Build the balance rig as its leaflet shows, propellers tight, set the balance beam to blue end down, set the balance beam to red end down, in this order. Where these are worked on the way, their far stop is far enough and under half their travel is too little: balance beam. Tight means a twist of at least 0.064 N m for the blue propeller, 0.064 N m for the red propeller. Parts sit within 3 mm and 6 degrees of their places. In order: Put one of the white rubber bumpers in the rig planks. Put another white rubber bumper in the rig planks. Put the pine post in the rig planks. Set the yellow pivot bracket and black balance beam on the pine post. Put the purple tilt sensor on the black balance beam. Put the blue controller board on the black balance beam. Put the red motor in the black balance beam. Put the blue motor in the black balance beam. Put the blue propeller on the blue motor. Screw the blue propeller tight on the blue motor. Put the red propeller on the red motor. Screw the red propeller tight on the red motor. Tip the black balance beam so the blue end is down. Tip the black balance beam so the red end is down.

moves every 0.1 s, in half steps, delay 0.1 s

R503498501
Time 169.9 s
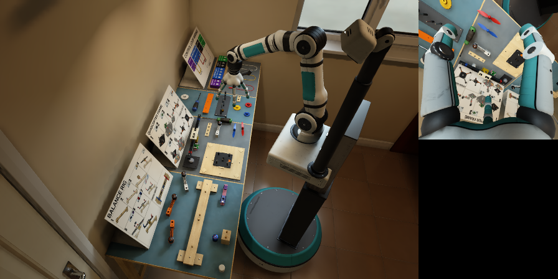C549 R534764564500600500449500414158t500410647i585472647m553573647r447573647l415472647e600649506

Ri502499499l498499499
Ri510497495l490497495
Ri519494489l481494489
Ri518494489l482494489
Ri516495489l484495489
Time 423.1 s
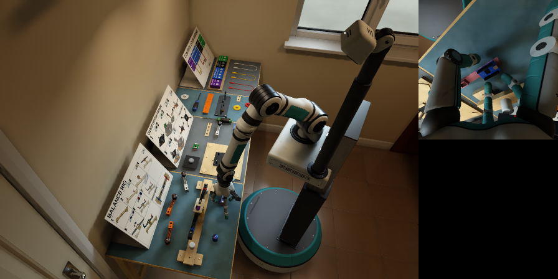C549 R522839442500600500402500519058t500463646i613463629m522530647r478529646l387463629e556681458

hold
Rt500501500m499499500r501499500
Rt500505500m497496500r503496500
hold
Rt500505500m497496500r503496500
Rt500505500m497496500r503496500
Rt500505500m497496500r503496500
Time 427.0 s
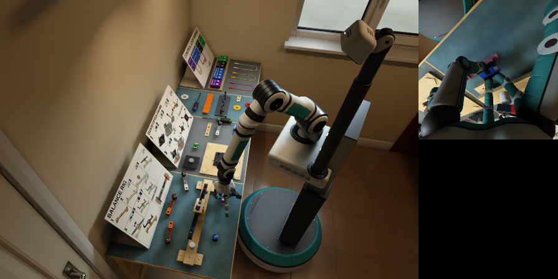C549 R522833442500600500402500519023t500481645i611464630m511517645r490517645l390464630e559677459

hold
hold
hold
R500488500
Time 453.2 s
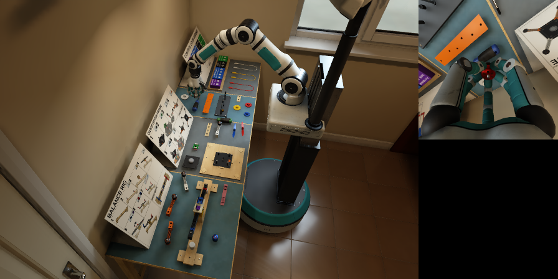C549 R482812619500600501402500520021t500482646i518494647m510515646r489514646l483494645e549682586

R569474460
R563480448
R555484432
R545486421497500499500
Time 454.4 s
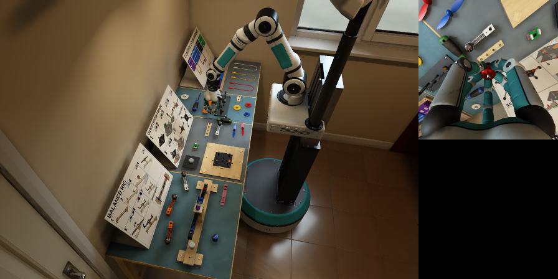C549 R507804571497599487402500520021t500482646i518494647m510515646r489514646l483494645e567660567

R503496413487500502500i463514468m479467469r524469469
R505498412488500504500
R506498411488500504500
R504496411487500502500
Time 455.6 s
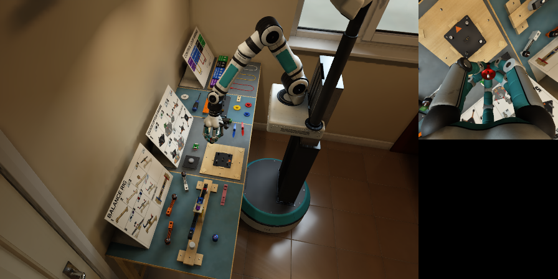C549 R507803512494594467402501519020t500482646i518494647m510515646r489514646l483494645e567659545

R493500416
R491500417
R486502415
R486506415i462515468m480466469r524469470
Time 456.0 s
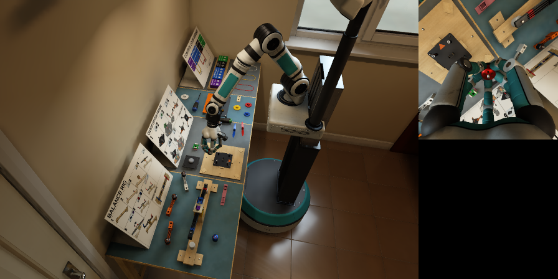C549 R504804492494594467402501520020t500482646i518494647m510515646r489514646l483494645e565662536

R491506417
R496506417
R496508417
R495512424
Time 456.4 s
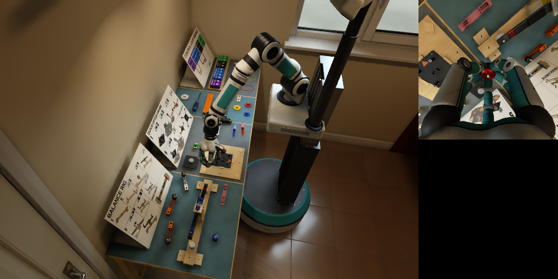C549 R502806473494594467402501519020t500482646i518494647m511515646r490514646l483494645e563667527

R492516437
R493518454
R495516469
R498510483
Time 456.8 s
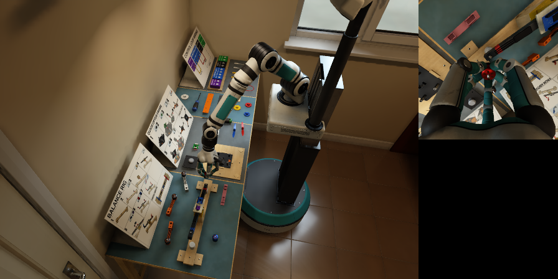C549 R500810460494594467402501519020t500482646i518494647m511515646r490514646l483494645e560673519

hold
hold
hold
hold
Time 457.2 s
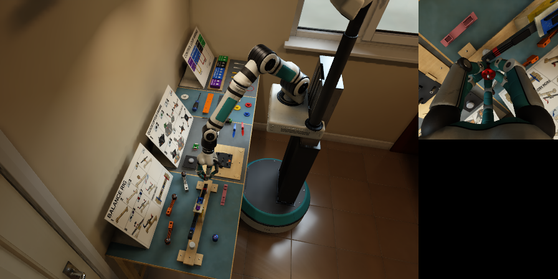C549 R500811459494594467402501519020t500482646i518494647m511515646r490514646l483494645e559675517

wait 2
R502498504
hold
Rt501528481i462516467m479465468r523470470l533510473
hold
R503498501
R502502499498500501500t501528481m480466469
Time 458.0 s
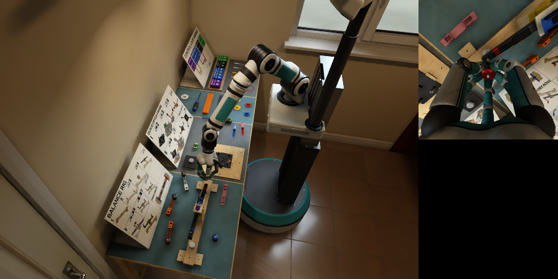C549 R499811459494594467402501519020t500482646i518494647m510515646r489514646l483494645e559675517

R501506497
R502510499498500501500
R504510498
R504510498498500501500
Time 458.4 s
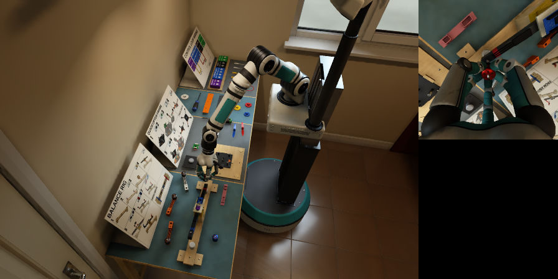C549 R499813458494594466402500520020t500482646i518494647m511515646r490514646l483494645e558676517

R503508496496500502500
R503508496
R504508495
R503510496498500501500
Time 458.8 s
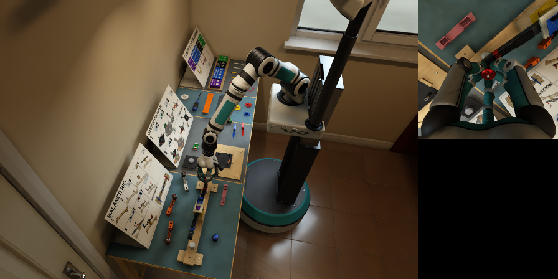C549 R499816457493593465402500520020t500482646i518494647m511515646r490514646l483494645e557678516

R504510498496500500500
R503504501t501528481m480465468r523470471l532510474
hold
hold
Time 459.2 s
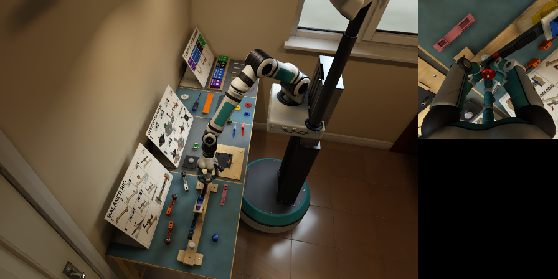C549 R500818456493593463402501520020t500482646i518494647m511515646r489514646l483494645e556679515

R503500501
R503502501
R502502499
R500502500
R503502501
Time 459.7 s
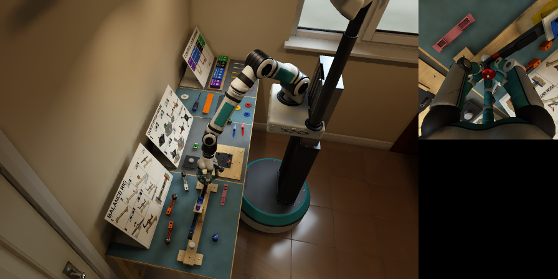C549 R500819456493593463402501520020t500482646i518494647m511515646r489514646l483494645e556680515

R503502501
R503502501
R502502499
hold
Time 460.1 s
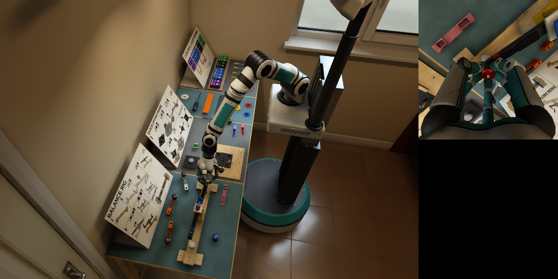C549 R500820456493593463402501520020t500482646i518494647m511515646r489514646l483494645e556681515

hold
R504498503
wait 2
R501500502
R500502500
R502504499
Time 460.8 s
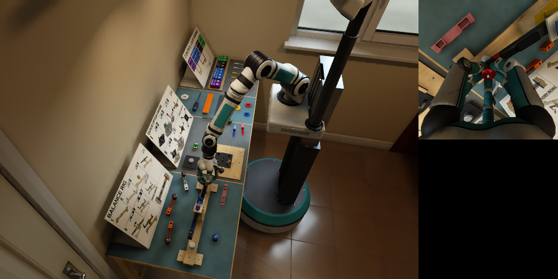C549 R499820455493593463402501520020t500482646i518494647m511515646r489514646l483494645e555681514

R502504499
R503502501t501527481m480465469l532510475
R502504499
R502506499
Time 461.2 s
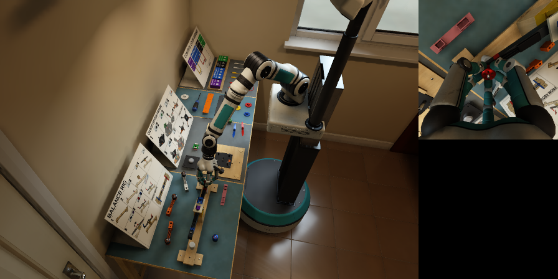C549 R499821455493593463402501520020t500482646i518494647m511515646r490514646l483494645e555682514

R502506499
Rt501527482l531510476
Rt501527482
Rt501527482
Rt501527482
Rt501527482
R501508497t501527482
R501510497t501527482
R503512496t501527482i463517466r523471472
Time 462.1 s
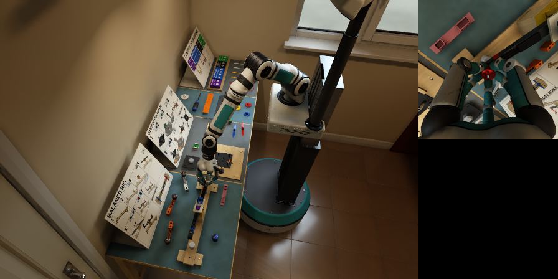C549 R499821455493593463402500520020t500482646i518494647m511515646r490514646l483495645e555682514

Rt501527482
R501514497t500528481i462512469m477468469r523468469l534511472
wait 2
R501510497
R502504499
R503500501
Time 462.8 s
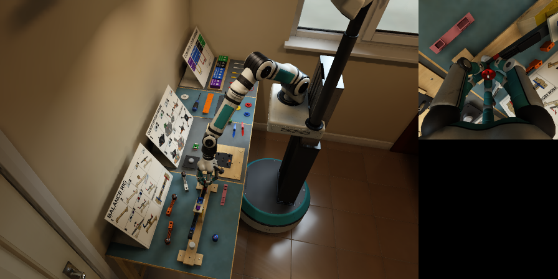C549 R499821455493593463402500520020t500482646i518494646m510515646r489514646l483495645e555682514

R502496504
R502494504
R503492505
R503490505
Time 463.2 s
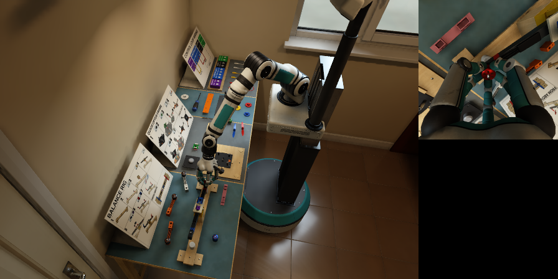C549 R499821455493593463402501520020t500482646i518494647m510515646r489514646l483495645e555682514

R505492504
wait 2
Rt500522487i469510478m482474479r519475479l527509481
R504500503t500508496i488504494m493490494r507490494l510503495
Rt500499500i499500500m499500500r500500501l500500501
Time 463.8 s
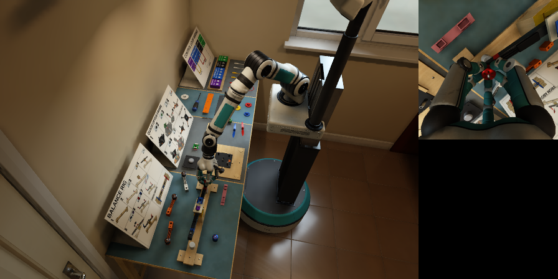C549 R500820455493593463402500520021t500482646i518494647m511515647r490514646l483495645e556681514

R502500504i500500499m500501500r499500500l499500500
R502500504t500500499i500500499r500500499
Rt500500499i500500499m500500499r500500499l500500499
R504494503t500498499i501500499m501501499r498502499l498499499
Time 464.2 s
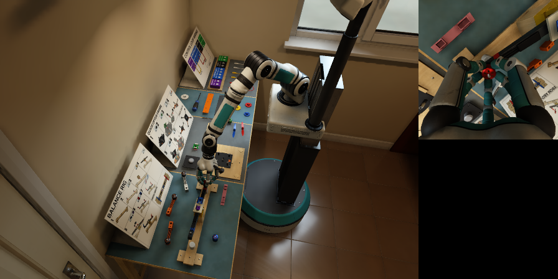C549 R500820456493593463402501520025t500479647i521493648m512518647r488516647l481494646e555681514

R505490504t500493500i506498499m504505499r495507500l493498500
R504486507t500489500i510497499m507509499r493510500l489497501
R502484508i510497499m507509499r494509500l489497501
R503488505i506498500m504506500l493498501
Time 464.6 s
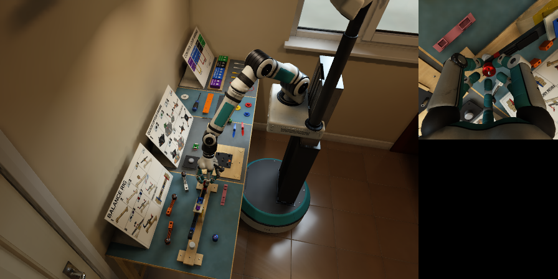C549 R500818456493593463402501520041t500471646i527491646m516523646r484523647l474492646e556680515

Rm502502500
hold
hold
R503486505
R504474512
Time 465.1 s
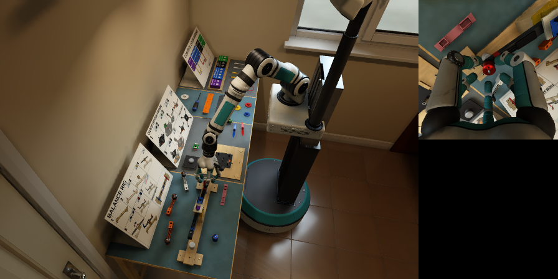C549 R500818457493593463402501520049t500468646i531490646m519527646r481527646l469490646e556679516

R506464517
R513458520
R521454523504500500500
R530458528511500499500
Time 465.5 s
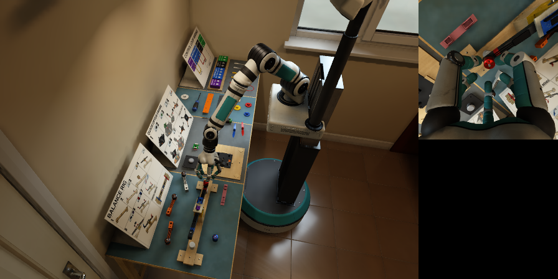C549 R501811460493592463402500520049t500468646i531490646m519527646r481527646l469490647e560673519

R540474529519500497500
R549492531522500495500
R556508530522500495500
R557518532521500496500
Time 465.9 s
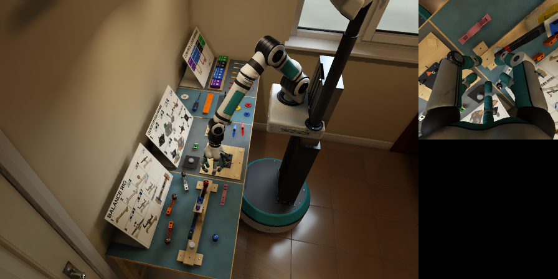C549 R509805466495596474402500520049t500468646i531490646m519527646r481527646l469490647e567667521

R557520532518500495500
R557520532516500496500
R558520531516500496500
R557520529516500496500
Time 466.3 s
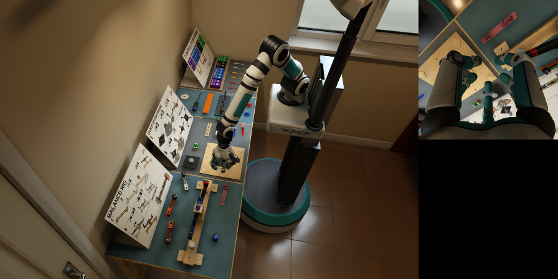C549 R521810473498599488402500520049t500468646i531490646m519527646r481527646l469490647e570665519

R550520524513500498500
R539516518511500499500
R530512514508500498500
R519508511505500497500
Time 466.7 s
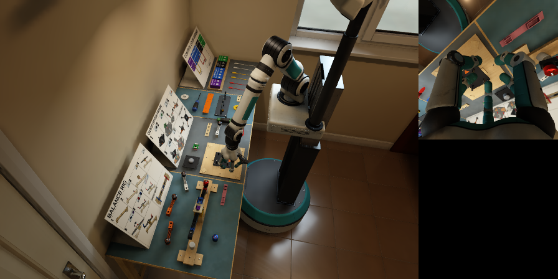C549 R532814479499600498402500520049t500468646i531490646m519527646r481527646l469490647e573665517

R511504508
hold
hold
hold
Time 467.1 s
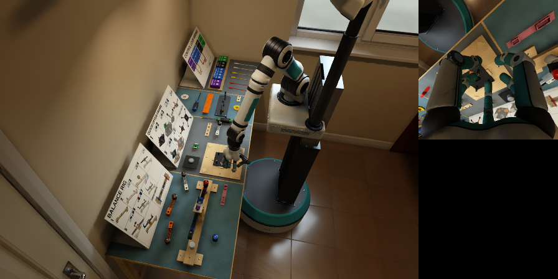C549 R535816480500600500402500520049t500468646i531490646m519527646r481527646l469490647e573665516

B500502500
B500507500
B500514500
B500521500
B500528500
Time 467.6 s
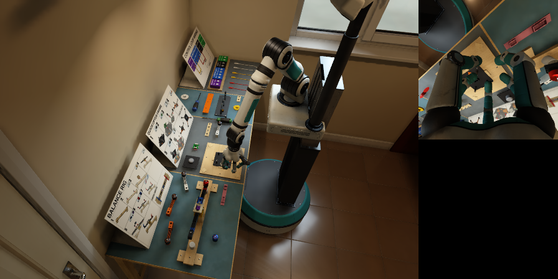C549 R534816477500600500402500520049t500468646i531490646m519527646r481527646l469490647e572666513

B500534500
B499540500
B499545500
B500549501
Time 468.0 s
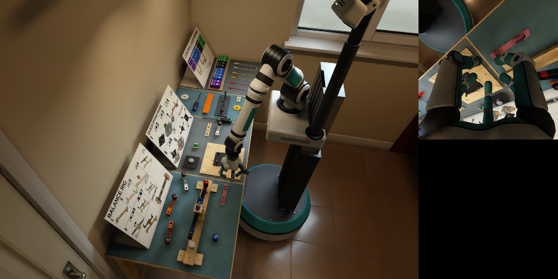C549 R531816463500600500402500520049t500468646i531490646m519527646r481527646l469490647e569666498

B500552501
B499555500
B499556500
B500557500
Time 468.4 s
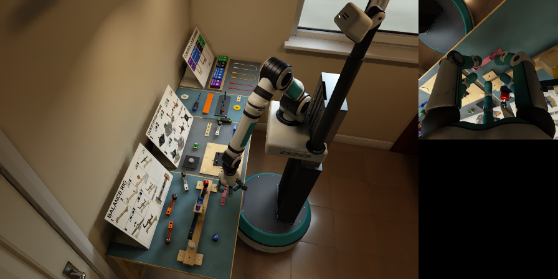C549 R527816440500600500402500520049t500468646i531490646m519527646r481527646l469490647e565666476

B500557500
R501498502 B499555501
B499552501
B500549500
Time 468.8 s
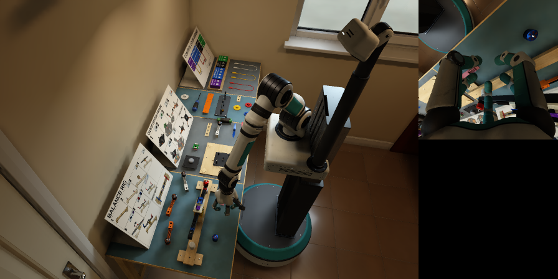C549 R523816415500600500402500520049t500468646i531490646m519527646r481527646l469490647e561665451

B500546500
B500541500
B500535500
B500529500
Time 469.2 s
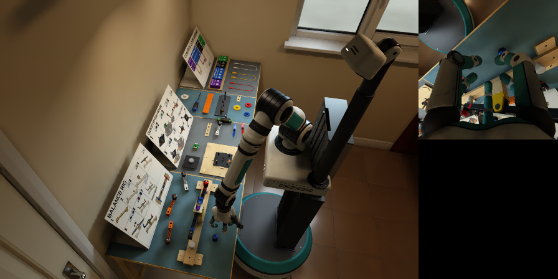C549 R519816395500600500402500520049t500468646i531490646m519527646r481527646l469490647e557665431

B499522500
B499515500
B500508500
hold
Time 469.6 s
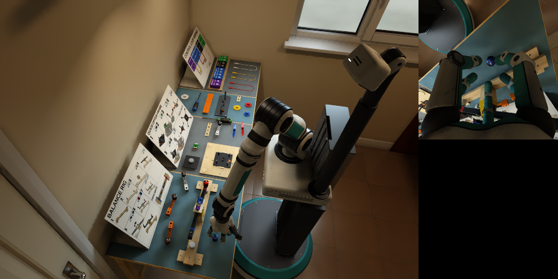C549 R517816385500600500402500520049t500468646i531490646m519527646r481527646l469490647e556665421

hold
hold
hold
hold
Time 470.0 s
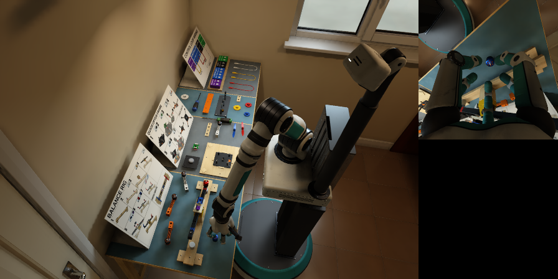C549 R517816385500600500402500520049t500468646i531490646m519527646r481527646l469490647e555665420

hold
hold
R500502504t500501500i499500500r501499500l502500500
R496508506t500499500r500499500l501500500
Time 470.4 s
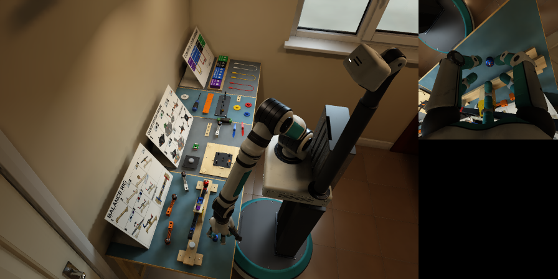C549 R517816384500600500402500519049t500468646i531490646m519527646r481527646l469490647e555665420

R491516509t500505498i493502497m496494498r504494497l508502497
R486520512t500500501i499500500m500500501r500499500l501500500
R484524513t500500501
R484528513t500504499i493502498m496495498r504494498l507502498
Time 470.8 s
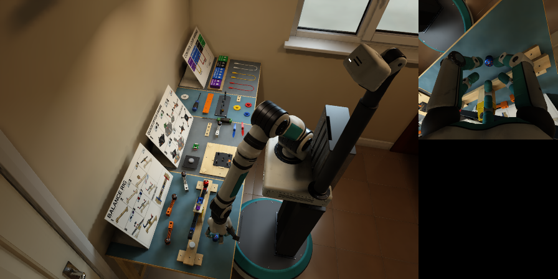C549 R515820386501600500402501520044t500470646i528491645m518524646r483524645l473491645e552668420

R486530512t500501500i501500501m499500500r500501501l499500501
R489534510t500503499i497501499m497496499r502497499l503501499
R495536507t500498501i503499502m501502502r498503502l495499502
R498536505m501501501
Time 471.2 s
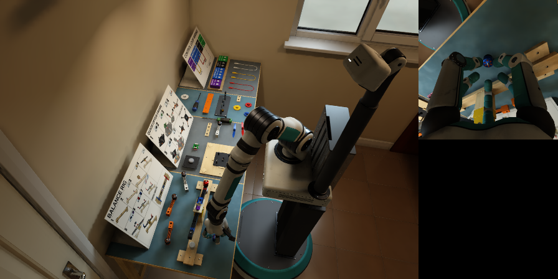C549 R511828388501600500402501520040t500471646i526491646m516523646r484522645l475492646e547673418

R502534504
R501532502m501501500
R502528499
R502522499
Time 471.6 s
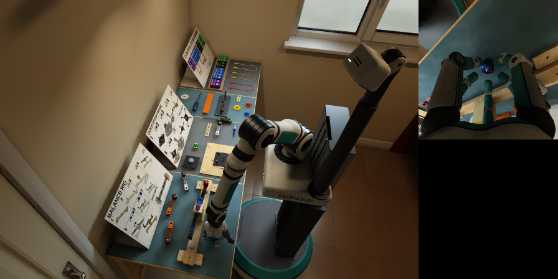C549 R511835388501600500402501520044t500470646i528491647m517524647r483524647l472491647e543679415

R503516501
R501512502
hold
hold
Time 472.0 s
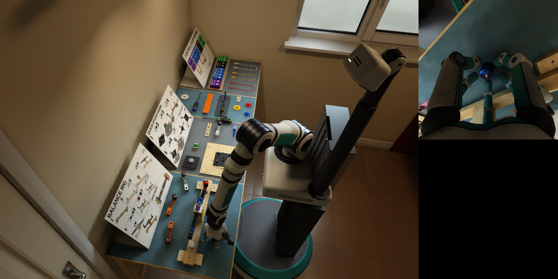C549 R511839388501600500402500519044t500470646i528491647m518524647r483524647l471491647e541682413

hold
R503498501
Rt500501500i498501500m499499500r501498500l502501500
R504498503500498500500t500505500i495502500m497496500r503496500l506502500
R505498504i495502500
Rt500505500i495502500m497496500r503496500l506502500
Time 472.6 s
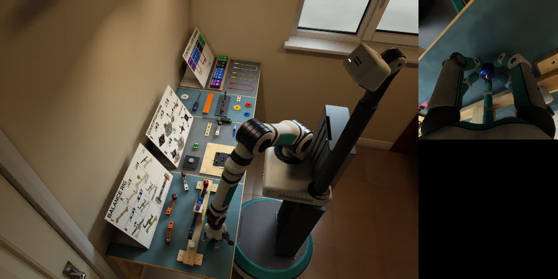C549 R511839388501600500402500519039t500473646i526492647m516523647r484522647l474492647e541682413

Rt500505500i494502500m497496500r503495500l506502500
Rt500505500i494502500m497496500r503496500l506502500
Rt500505500i494502500m497496500r504495500l506502500
Rt500505500i494502499m497496500r504495499l506502499
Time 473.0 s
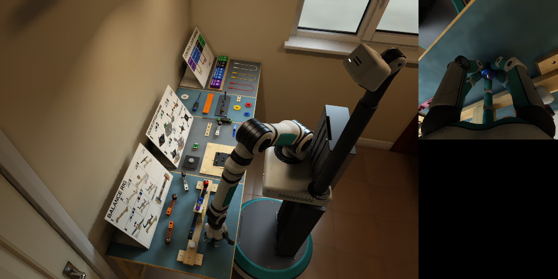C549 R511839389501600500402500519028t500479647i520494647m513518647r487517647l480494648e541682413

Rt500503500i499500499m497495500r501499499l501500499
Rt500510495i483505491m491487492r510487491l517505490
Rt500520487i470510478m483476480r518475479l531510478
Rt500528480i461513467m477469468r523468468l540513467
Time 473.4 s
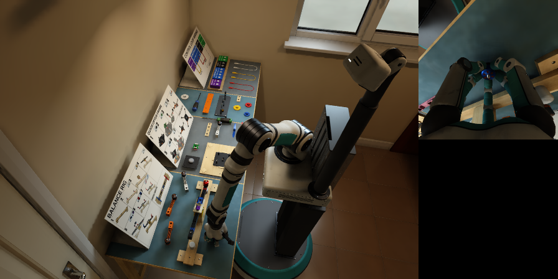C549 R511839389501600500402500519023t500481647i518494647m512516647r489516647l482494647e541682413

Rr523468470l539512468
Rt500526481i463512469m478470470
Rr522469470
Rl538513468
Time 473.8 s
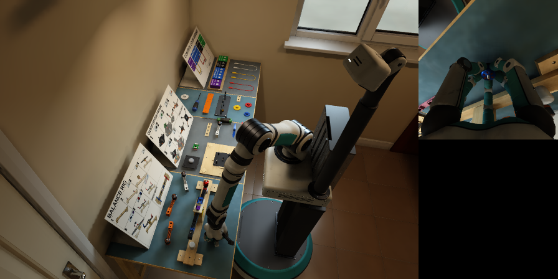C549 R511839389501600500402500519021t500482646i517494646m511515646r489515646l483494647e541682413

hold
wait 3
R501492502
R501488502
R501486502
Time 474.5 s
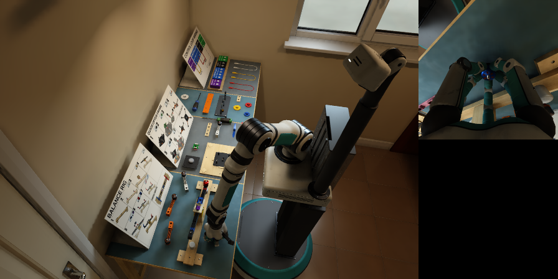C549 R511838389500600500402500519021t500482645i517494646m511515646r489515646l483495647e541682413

R503480501
R504464500
R505448497
R504436495t500525482i463512470r521468470
